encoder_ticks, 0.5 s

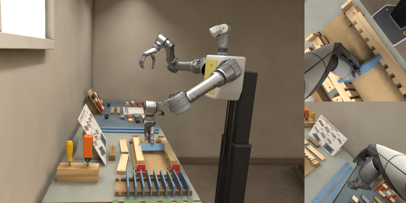R joints 40 77 -2 139 83 -97 51, 503 -324 1366, 0 1 -100, 98 21 0, 62, tips 12 12 134, 25 90 136, 6 89 136, -11 90 131. L joints 56 31 -84 103 59 -84 -3, 502 101 909, -1 69 -73, 0 73 69, 4, tips 17 -39 134, 25 -59 135, 6 -59 135, -11 -47 60. Torso joints 906. Base. Camera 748 1664 1475, -14 -97 -18, -99 14 6
2503,2921,2029,3630,2992,950,2623,62,12,12,134,25,90,136,6,89,136,-11,90,131,2688,2397,1090,3222,2715,1096,2012,4,17,-39,134,25,-59,135,6,-59,135,-11,-47,60,906,0,0,2048

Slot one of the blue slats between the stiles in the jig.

2503,2921,2029,3630,2991,950,2623,62,12,12,134,25,90,136,6,89,136,-11,90,131,2675,2408,1084,3216,2703,1110,1999,0,13,-51,131,25,-54,133,6,-54,132,-11,-47,60,906,0,0,2048
